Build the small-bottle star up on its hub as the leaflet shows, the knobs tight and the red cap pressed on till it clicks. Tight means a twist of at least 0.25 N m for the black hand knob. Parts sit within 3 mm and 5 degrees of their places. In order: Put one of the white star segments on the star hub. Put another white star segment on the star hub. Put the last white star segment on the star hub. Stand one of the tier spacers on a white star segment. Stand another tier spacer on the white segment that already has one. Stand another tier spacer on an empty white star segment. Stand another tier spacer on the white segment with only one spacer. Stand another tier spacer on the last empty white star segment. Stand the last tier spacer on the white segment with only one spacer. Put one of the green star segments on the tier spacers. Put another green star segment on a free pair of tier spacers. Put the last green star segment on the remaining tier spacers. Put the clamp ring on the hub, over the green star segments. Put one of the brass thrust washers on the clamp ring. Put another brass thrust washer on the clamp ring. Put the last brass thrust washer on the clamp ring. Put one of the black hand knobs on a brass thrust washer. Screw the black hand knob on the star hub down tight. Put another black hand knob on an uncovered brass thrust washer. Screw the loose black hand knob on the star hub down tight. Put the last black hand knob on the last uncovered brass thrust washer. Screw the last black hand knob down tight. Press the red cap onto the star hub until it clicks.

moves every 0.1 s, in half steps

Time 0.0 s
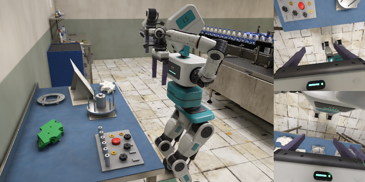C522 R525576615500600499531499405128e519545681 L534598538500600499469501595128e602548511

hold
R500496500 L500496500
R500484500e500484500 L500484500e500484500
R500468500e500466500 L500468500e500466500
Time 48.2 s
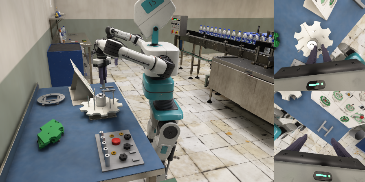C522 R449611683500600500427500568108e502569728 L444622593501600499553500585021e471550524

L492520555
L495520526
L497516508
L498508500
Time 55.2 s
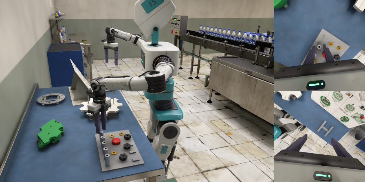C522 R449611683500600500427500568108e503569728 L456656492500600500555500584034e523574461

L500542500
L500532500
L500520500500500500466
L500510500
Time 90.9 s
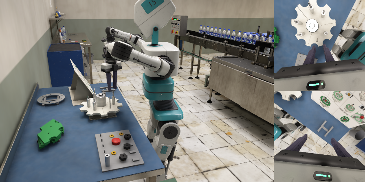C522 R449611683500600500427500568108e502569728 L463623563500600501571500571034e487548492

L508500368498512500500e585534398
L510510366498510498500e590542409
L510516366498510498500e593546421
L508518368498510500500e595548434
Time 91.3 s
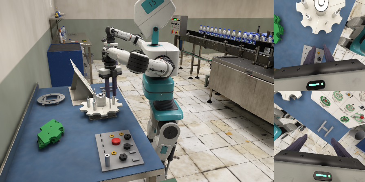C522 R449611683500600500427500568108e503569728 L465624534500600501576499565034e506557471

L508522368496510500500
L510524368496508500500
L510528368498508500500
L508530368498508500500
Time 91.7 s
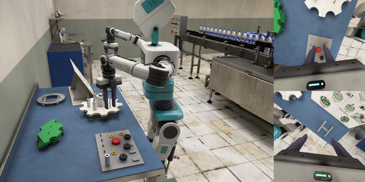C522 R449611683500600500427500568108e503569728 L467629506500600501580499560034e527568461

L507530370496510500500
L507532370496510500500
L507536370498510500500
L507540370498510500500
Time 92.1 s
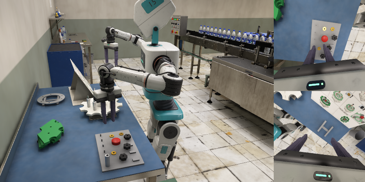C522 R449611683500600500427500568108e503569728 L469635478500600502585499553034e540576459

L507542370496510500500
L507542376496510500500
L508544388496510502500
L505542412
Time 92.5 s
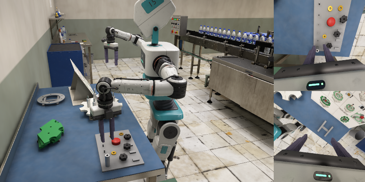C522 R449611683500600500427500568108e503569728 L470643455500600501588499548034e545578459

L504538438498502500500
L501528468498502500500
L499520490
L500510498
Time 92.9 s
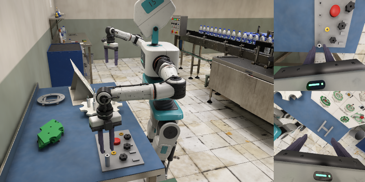C522 R449611683500600500427500568108e503569728 L471651444500600501589500546034e544579459

hold
hold
hold
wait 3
L498520500
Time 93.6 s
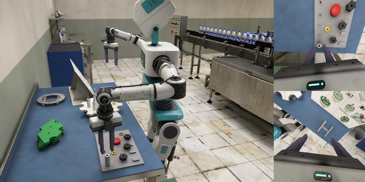C522 R449611683500600500427500568108e502569728 L471651444500600500589500546034e544579459

L498538500
L500546500
L500542500
L500532500
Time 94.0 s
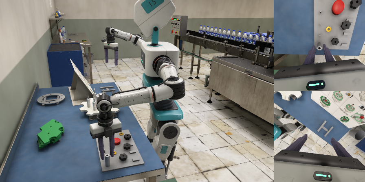C522 R449611683500600500427500568108e502569728 L471660444500600500589500546034e543579459

L500520500500500500466
L500510500
hold
hold
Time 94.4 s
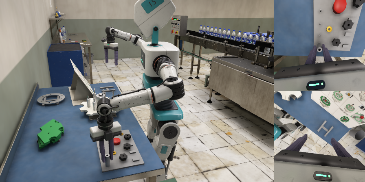C522 R449611683500600500427500568108e502569728 L471663444500600500589500546021e542579459

hold
hold
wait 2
L500478500
L500454502
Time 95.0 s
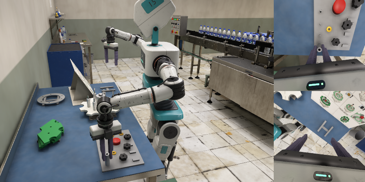C522 R449611683500600500427500568108e503569728 L470659444500600500589500546020e543579459

L499424514500502500500
L497400532500504500500
L496396562500508498500
L493406590500512498500
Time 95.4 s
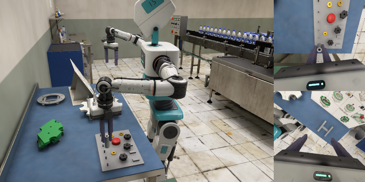C522 R449611683500600500427500568108e502569728 L470639454499600500591501542020e545578459

L488422611500516498500
L487436623500516498500
L487450629502516498500
L486460633502516498500e447474505
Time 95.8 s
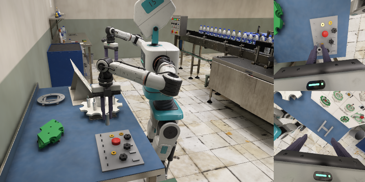C522 R449611683500600500427500568108e502569728 L467626480500600499595501531020e538575459

L486470635502516498500e439464508
L486476637502514498500
L488482639502514498500
L485488641502514500500
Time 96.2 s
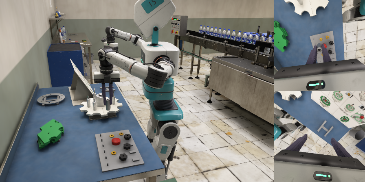C522 R449611683500600500427500568108e502569728 L464621506500600498598500522020e523568462

L485492641504516500500e405460540
L487496641504516498500e400458554
L487500641502516498500e397462566
L485506641502516500500e397468578
